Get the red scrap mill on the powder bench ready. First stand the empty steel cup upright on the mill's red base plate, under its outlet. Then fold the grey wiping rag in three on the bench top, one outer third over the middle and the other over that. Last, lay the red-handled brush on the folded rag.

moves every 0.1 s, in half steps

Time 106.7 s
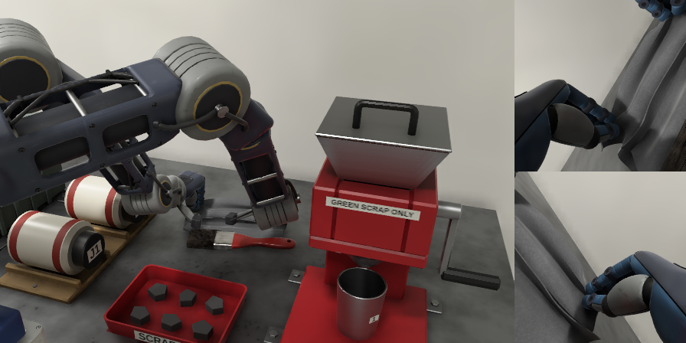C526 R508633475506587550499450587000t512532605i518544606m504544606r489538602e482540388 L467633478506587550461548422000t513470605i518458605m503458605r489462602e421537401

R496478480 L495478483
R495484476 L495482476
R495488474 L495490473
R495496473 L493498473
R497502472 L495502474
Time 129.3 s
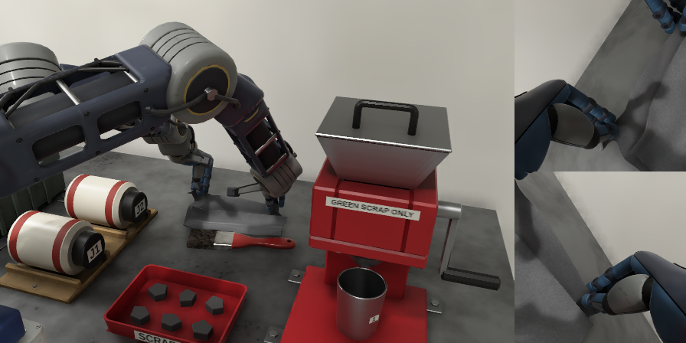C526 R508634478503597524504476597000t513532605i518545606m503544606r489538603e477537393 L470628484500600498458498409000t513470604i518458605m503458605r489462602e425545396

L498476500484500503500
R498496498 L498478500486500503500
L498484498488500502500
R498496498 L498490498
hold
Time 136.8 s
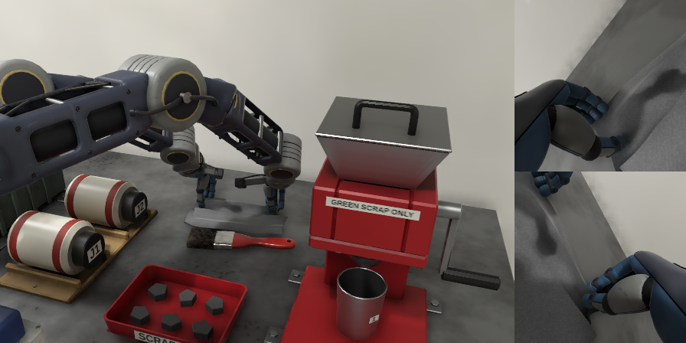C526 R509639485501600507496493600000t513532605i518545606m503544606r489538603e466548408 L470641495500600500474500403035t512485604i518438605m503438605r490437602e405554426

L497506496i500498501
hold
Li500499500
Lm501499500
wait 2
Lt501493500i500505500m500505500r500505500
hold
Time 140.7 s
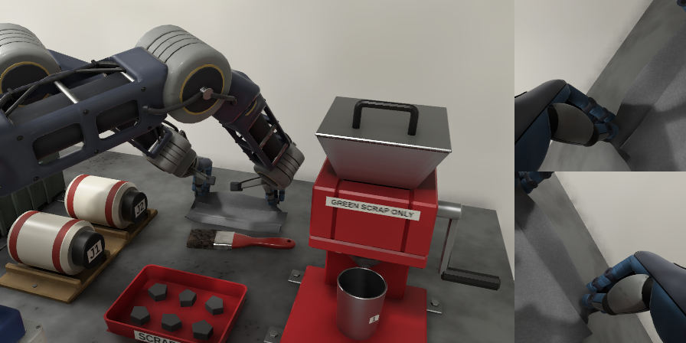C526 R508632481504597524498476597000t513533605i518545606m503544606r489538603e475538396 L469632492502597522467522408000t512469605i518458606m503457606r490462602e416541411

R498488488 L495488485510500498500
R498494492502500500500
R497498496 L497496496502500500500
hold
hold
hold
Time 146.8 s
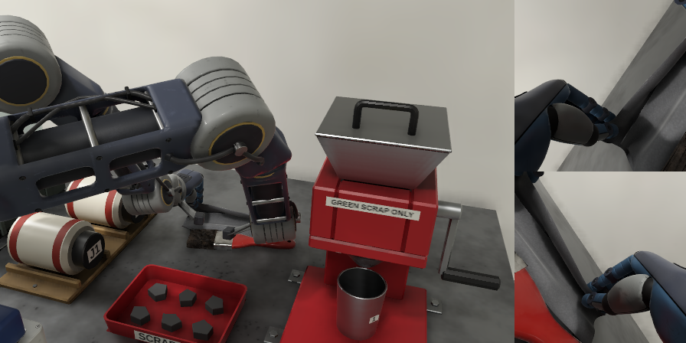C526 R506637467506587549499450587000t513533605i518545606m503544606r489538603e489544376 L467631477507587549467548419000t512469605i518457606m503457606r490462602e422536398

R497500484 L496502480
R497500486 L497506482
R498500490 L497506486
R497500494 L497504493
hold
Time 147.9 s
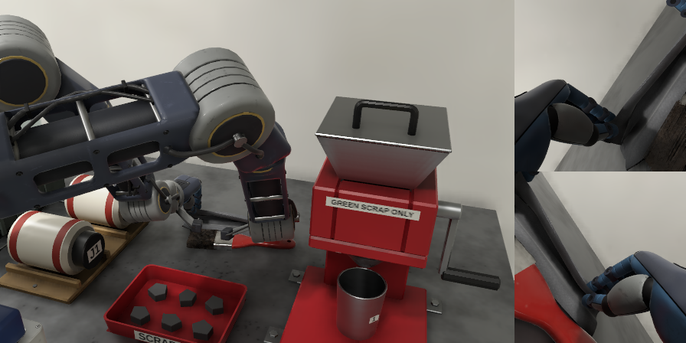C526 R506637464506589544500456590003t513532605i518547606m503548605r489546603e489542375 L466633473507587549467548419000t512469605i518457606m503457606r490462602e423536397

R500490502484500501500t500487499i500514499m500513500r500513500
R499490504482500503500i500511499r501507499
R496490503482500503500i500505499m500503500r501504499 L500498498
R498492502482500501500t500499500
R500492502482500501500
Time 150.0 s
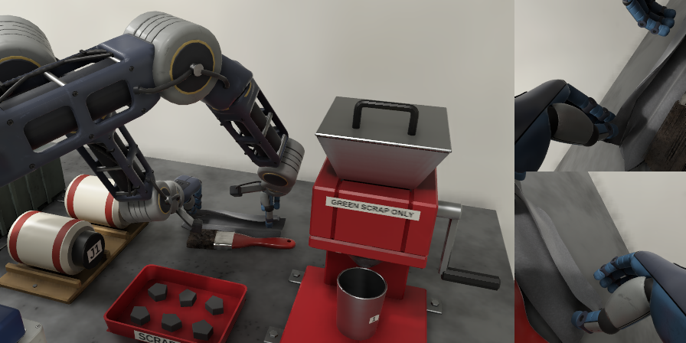C526 R507636470501600505492495600048t513509604i518570605m503569606r489570602e472534398 L466633473507587549467548419000t512469605i518457606m503457606r490462602e423536397

R500508500490496502500
R499504494494498501500
R496500489
hold
hold
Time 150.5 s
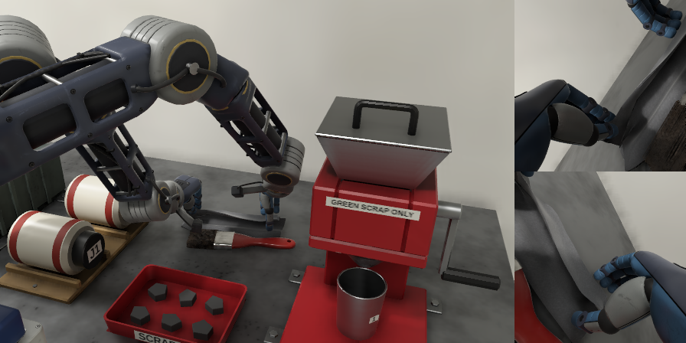C526 R506637469500600501491499600048t513509604i518570605m503569606r489570602e471535400 L466633473507587549467548419000t512469605i518457606m503457606r490462602e423536397

hold
R498502498
R498504500498500500500
R498504498
R497502494
R498498490
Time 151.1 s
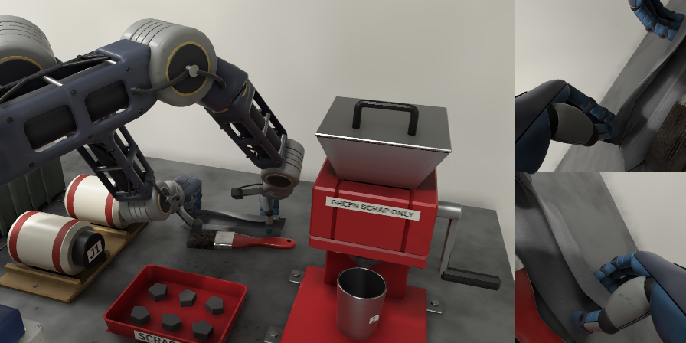C526 R506639468500600500491500600048t513509604i518570605m503570606r489570602e470536401 L466633473507587549467548419000t512469605i518457606m503457606r490462602e423536397

R498494488e510494488
R498492488
R497490486
R495488485
R497486484
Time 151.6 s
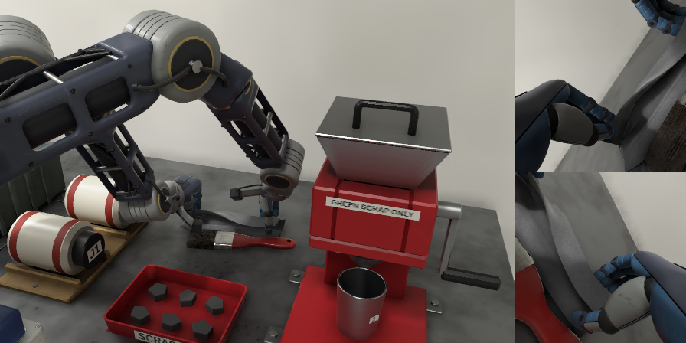C526 R506637465500600500491500600048t513509604i518570605m503569606r489570602e472533398 L466633473507587549467548419000t512469605i518457606m503457606r490462602e423536397

hold
R497496496
hold
hold
hold
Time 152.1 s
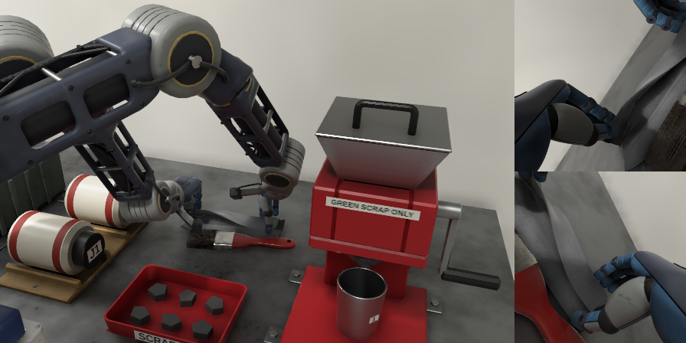C526 R506636464500600500491500600048t513509604i518570605m503569606r489570602e472531397 L466633473507587549467548419000t512469605i518457606m503457606r490462602e423536397

R498492492502500500500
R498488488504500499500
R497488484
R497490484
R495492483
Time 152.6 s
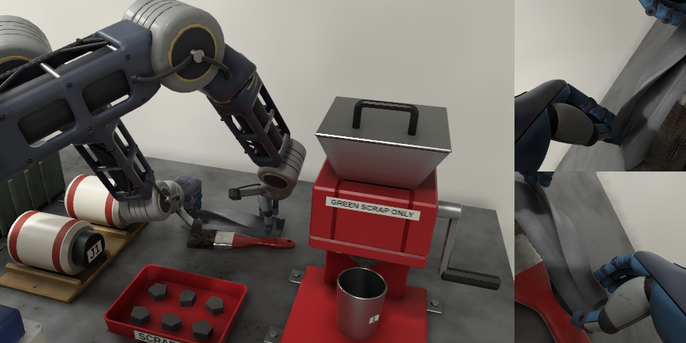C526 R506634462500600502491498600048t513509604i518570605m503570606r489570602e474528394 L466633473507587549467548419000t512469605i518457606m503457606r490462602e423536397

R496492480
R496494480
R497496482
R496500480
R496500480
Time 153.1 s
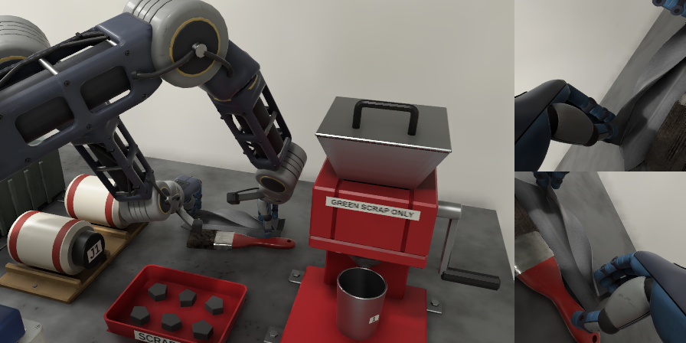C526 R505634456500600502491498600048t513509604i518570605m503569606r489570602e475526391 L466633473507587549467548419000t512469605i518457606m503457606r490462602e423536397

R496500489
R497498496
hold
hold
R497502493500494500500
R493506487500488500500
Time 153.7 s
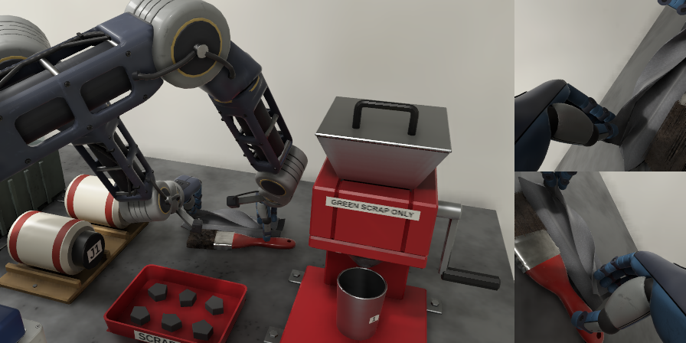C526 R505634455500600502489498599048t513509604i518570605m503570606r489570602e476526390 L466633473507587549467548419000t512469605i518457606m503457606r490462602e423536397

R490506490500484500500
R485506495500482500500
R480504500500482500500
R478502502500482500500
R476498505500482500500
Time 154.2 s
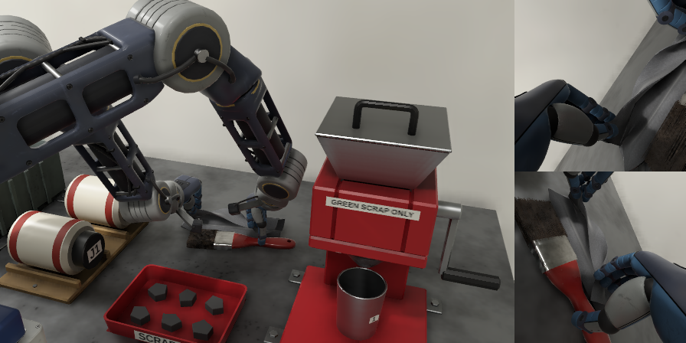C526 R500636454500600502471498596048t513509604i518570605m503569606r489570602e476527391 L466633473507587549467548419000t512469605i518457606m503457606r490462602e423536397

R475498507500482500500
R477496508500482500500
R479496508500482500500
R485496505
hold
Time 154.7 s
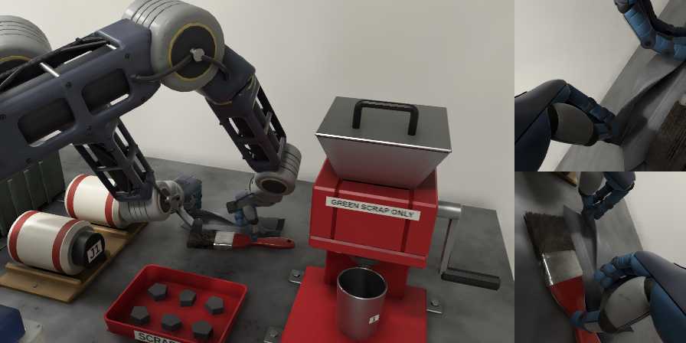C526 R495636456500600502459498591048t513509604i518570605m503569606r489570602e474528394 L466633473507587549467548419000t512469605i518457606m503457606r490462602e423536397

hold
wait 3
R511496496502504498500 L498498500
R525494493502510498500e510502488 L498500502
R531492494500516500500e510502488 L498502502502500502500
R531492500500518500500 L498502502
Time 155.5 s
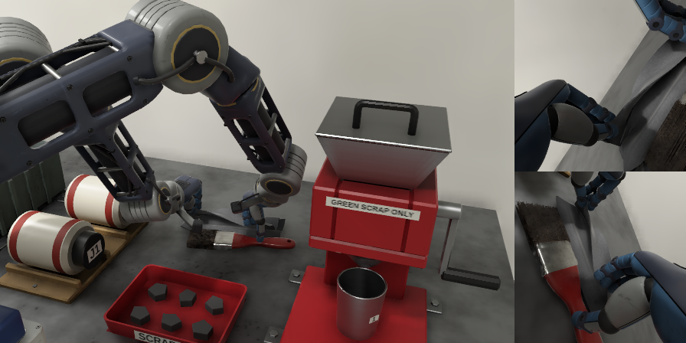C526 R500635456500600502465498594048t513509604i518570605m503570606r489570602e475528392 L466633473506587550466549419000t512469605i518457606m503457606r490462602e423537397

R529494511500514500500 L498502502500500500500
R520498521500510500500 L499504504
R503500526
R487500527502498500500 L498502502
R476500521502490500500
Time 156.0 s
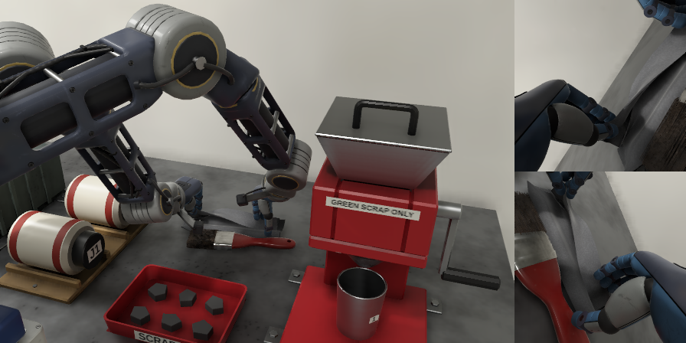C526 R503635461500600502472498596048t513509604i518570605m503569606r489570602e474531395 L467635475506587550466549419000t512468605i518457606m503457606r490462602e423538398

R470500514500484498500 L498500500
R469500506500480498500
R469498498500478500500
R470496492500478500500
R471496489500480500500
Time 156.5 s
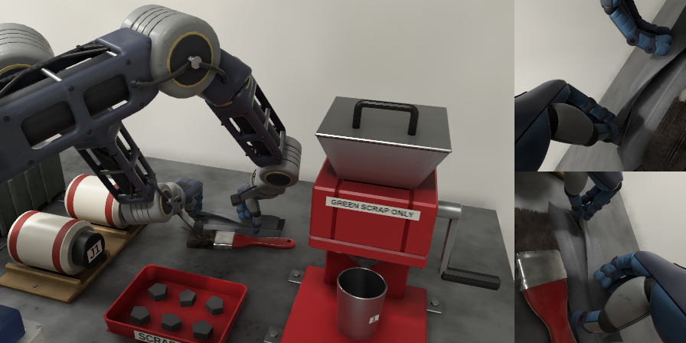C526 R496636462501600502455498589048t513509604i518570605m503569606r489570602e472531398 L466635475506587550466549419000t512468605i518457606m503457606r490462602e423539398

R473496487500484500500
R477496486500486500500
R486498490
hold
hold
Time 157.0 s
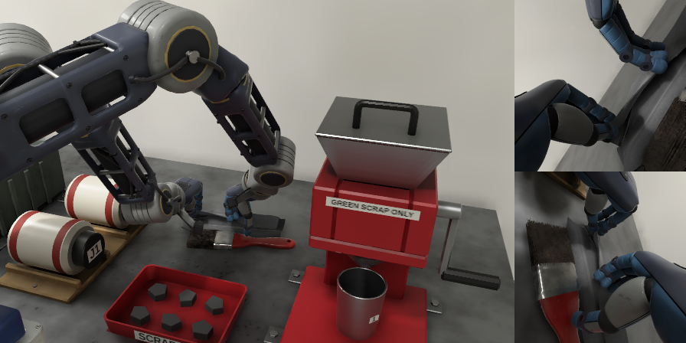C526 R491635460500600502446498584048t513509604i518570605m503569606r489570602e471530397 L466635475506587550466549419000t512468605i518457606m503457606r490462602e423539398

hold
L499498494
L498496490
L498496488
L496498491500500498500
L497498493
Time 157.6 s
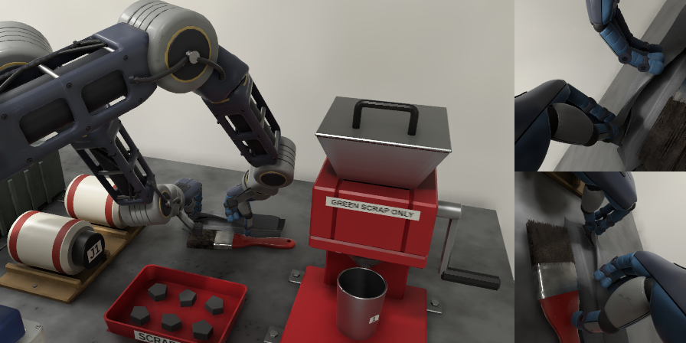C526 R491636460500600502447498585048t513509604i518570605m503569606r489570602e471530397 L466635473507587550467549419000t512469605i518457606m503457606r490462602e423538397

L497498496
hold
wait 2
L498496498
L498492498500500502500t502491497i499503499m500500499r499496500
L497490496t501501499i500492501m500492500r499489500
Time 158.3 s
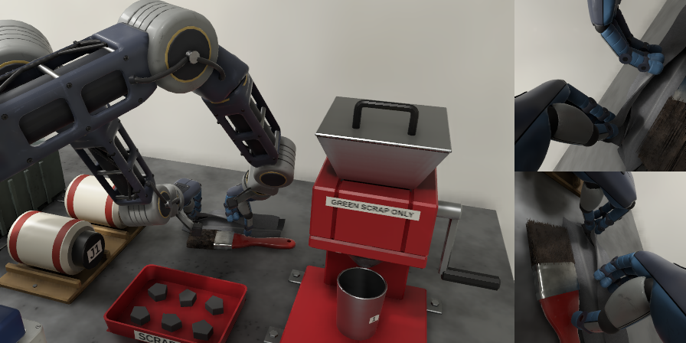C526 R491636460500600502447498585048t513509604i518570605m503569606r489570602e471530397 L466634473506587550467549419000t512469605i518457606m503457606r489461602e423537397

L497490496t501509499i500488500m500487500r500486500
L497488496t501511500i500486500m500489500r500485501
L499486496t500509500i500490498m500493500r501490500
L499482494t500504500i500495499
L497478494
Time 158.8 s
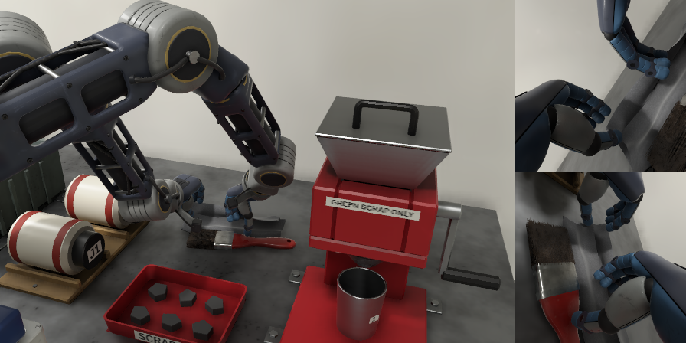C526 R491636460500600502447498585048t513509604i518570605m503569606r489570602e471530397 L466631472506587550466548419022t512478604i518443605m503444605r490443602e423534396

L497472494498500500500
L498470492
R498496498 L499480494498500500500
hold
hold
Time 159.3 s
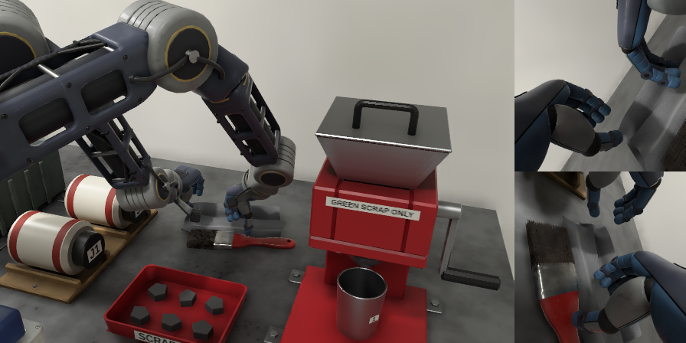C526 R491635460500600502447498585048t513509604i518570605m503569606r489570602e471530397 L466626471506587548466547419023t513478604i518443605m503443605r490443602e422529395

hold
L498496498
hold
hold
R503488504500502498500 L500500508494502499500t500505500i500495500m500495500r500495500
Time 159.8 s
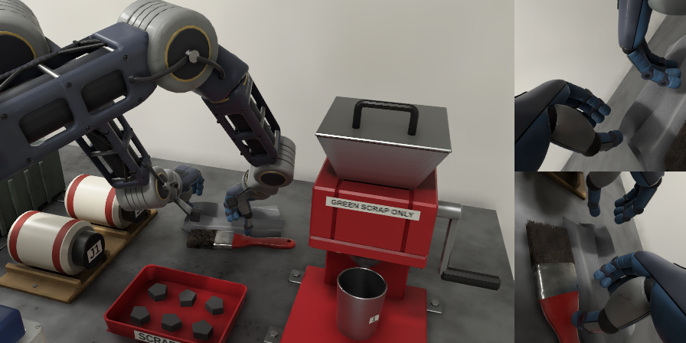C526 R491635460500600502447498585048t513509604i518570605m503569606r489570602e471530397 L466626471506587548466547419023t513478604i518443605m503443605r490443602e422529395

R508476509500506498500 L503500518488502500500i500494500m500494500r500494500
R514470520500510500500e494494503 L506500529484502501500t500505500e492502520
R519472533500514502500e493504507 L509504535482502503500
R523476545502514500500e493516516 L510508541480502504500
R524482550504514499500 L512510540478504504500
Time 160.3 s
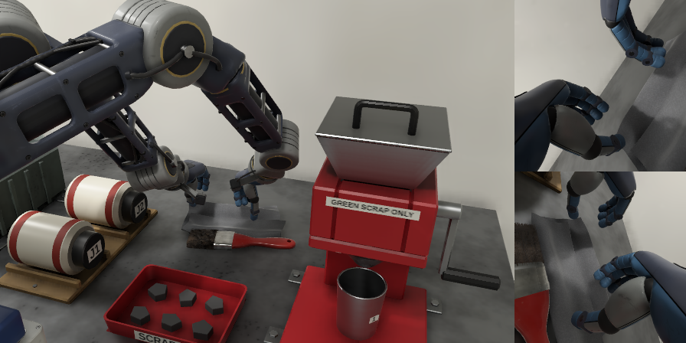C526 R496629468501600502455498589048t513509604i518570605m503569606r489570602e469529399 L468628479504594534464534413034t512484604i518437605m503438605r490437602e419531401

R525492554504512499500 L511512535482506503500
R522498553504510499500 L510518529486506503500
R515504548504506499500 L506520521490502502500
R514508540502506500500 L501522514494500501500
R508510529 L501524506
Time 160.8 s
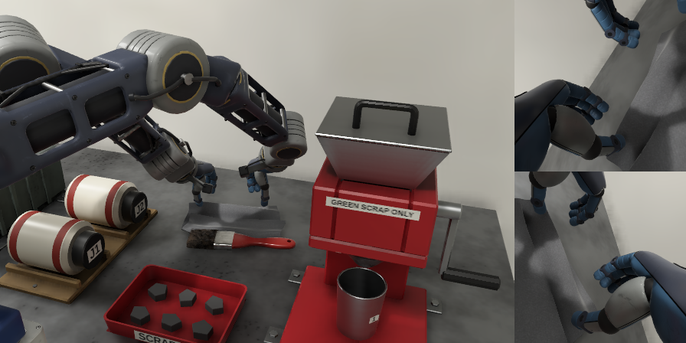C526 R501629480501600505462496592048t513509604i518570605m503569606r489570602e467541405 L471633485503597523460522411034t512484604i518437605m503437605r490437602e418539406

R506508519 L498524500
R502502510 L498518498500500498500
R499500504 L498514500
hold
L498500498
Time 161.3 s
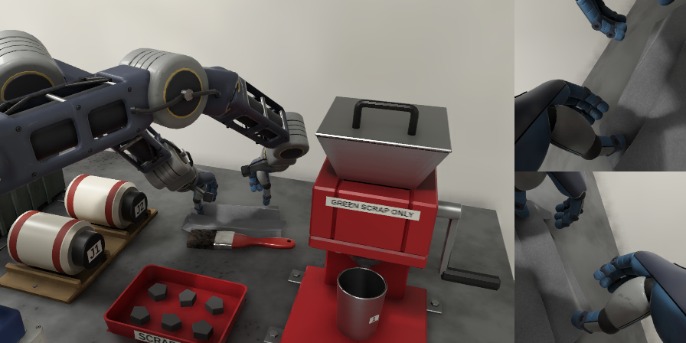C526 R503631485501600505463496593048t513509604i518570605m503569606r489570602e467546407 L471639486503597522460521411034t512484604i518437605m503437605r490437602e419543408

hold
hold
hold
hold
hold
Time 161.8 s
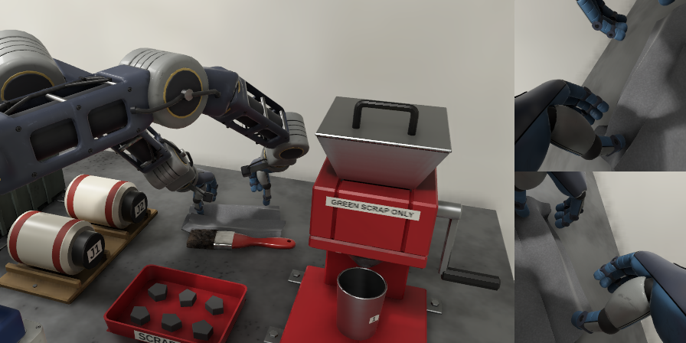C526 R503631485501600505463496593048t513509604i518570605m503569606r489570602e467546407 L471639486503597522460522411034t512484604i518437605m503437605r490437602e419543408

hold
hold
hold
L497500496496500501500
L497502496492500502500
L497502496490500502500
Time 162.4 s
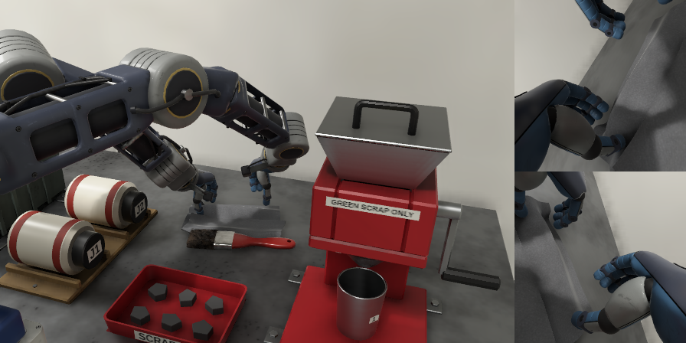C526 R503631485501600505463496593048t513509604i518570605m503570606r489570602e467546407 L471639486503598518460518410034t512484604i518437605m503437605r490437602e418543409

L497502496490500502500
L498502498490500502500
L500502498490500502500
L498502498488500502500
L498502498488500500500
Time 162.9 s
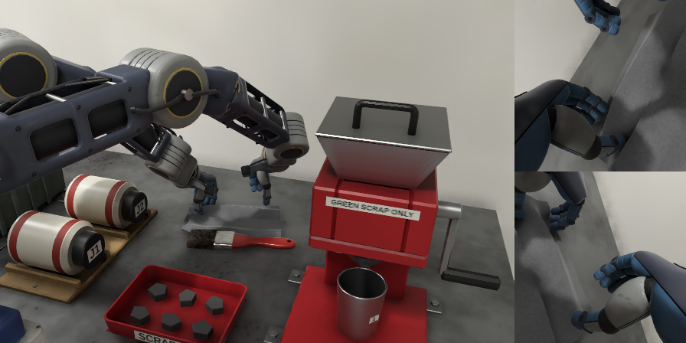C526 R503631485501600505463496593048t513509604i518570605m503570606r489570602e467546407 L471640485501600509460509409034t512484604i518437605m503437605r490437602e412543417

L498504498492500500500
L498506498
hold
hold
L497506496t500496501i500505500m500505500r500505500
L497508496500500500500
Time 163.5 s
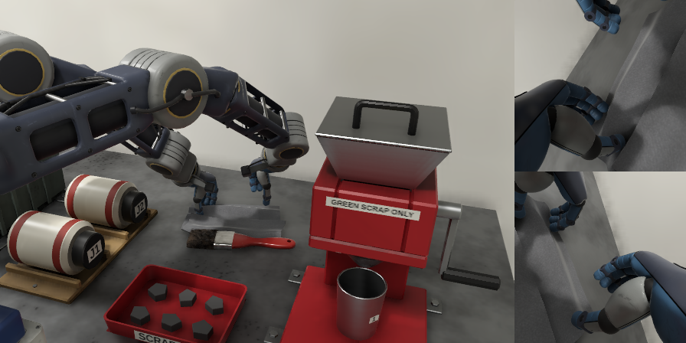C526 R503631485501600505463496593048t513509604i518570605m503569606r489570602e467546407 L471640485501600505460505408033t512483604i518438605m503438605r490438602e409543420

L497510496t500495500i500505500m500505500r500505500
Lt501494500i500505500m500505500r500505500
L498508498t501494500i500505500m500505500r500505500
L498506498i500505500m500506500r500505500
Lt501495500i500505500m500506500r500505500
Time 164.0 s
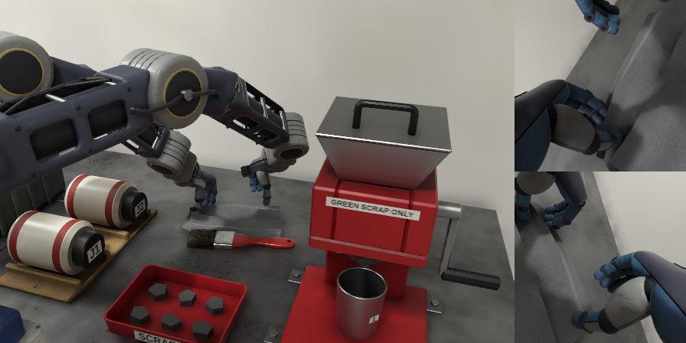C526 R503631485501600505463496593048t513509604i518570605m503569606r489570602e467546407 L471640485501600505460505408018t512477605i518447605m503447606r490446602e409543420

L496504499t501495500i500505500m500506500r500505500
Lt500495500i500505500m500506500r500505500
L498504498t500495500i500506500m500506500r500505500
Lt500495500i500506500m500506500r500505500
Lt500495500i500506500m500506500r500505500
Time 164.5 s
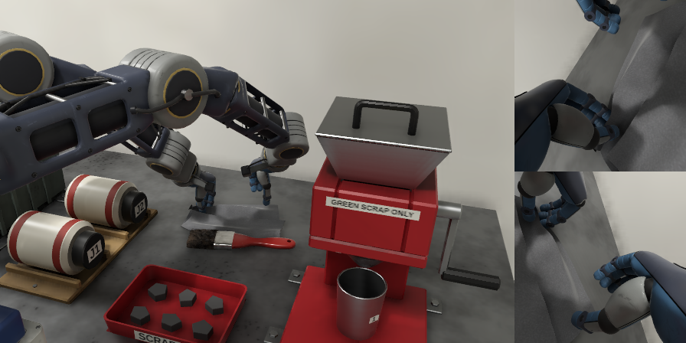C526 R503631485501600505463496593048t513509604i518570605m503569606r489570602e467546407 L471641485501600505460505408004t512471605i518453606m503455606r490453602e409543420

L497504496t500495500i500506499m500506499r500506500
Lt500494500i500507498m500505499r500506500
L497506496t501495499i500504499m500503499r500505500
Lt501489497i499506498m501505498
Lt501484495i498509497m501507497
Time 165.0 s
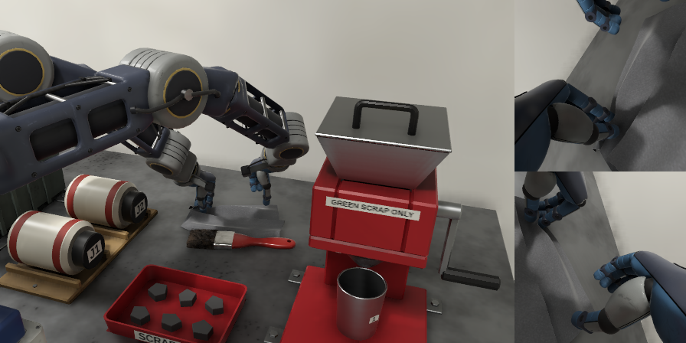C526 R503631485501600505463496593048t513509604i518570605m503569606r489570602e467546407 L471640486501600505460505408000t512469606i518458606m503458607r490462603e409543420

Lt502483494
Li499509496
hold
L497506496
L498500498502504500500
L498494500506506501500
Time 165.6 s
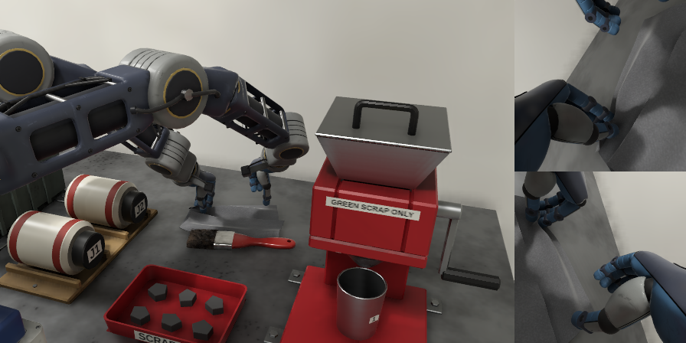C526 R503631485501600505463496593048t513509604i518570605m503569606r489570602e467546407 L471640486501600506459506409000t512469605i518458605m503459607r490462603e409543420

L498488502510504500500m501507496
L501484504512504498500
L500482500512506498500
L498480498512504500500
L498478498514504499500e527494460
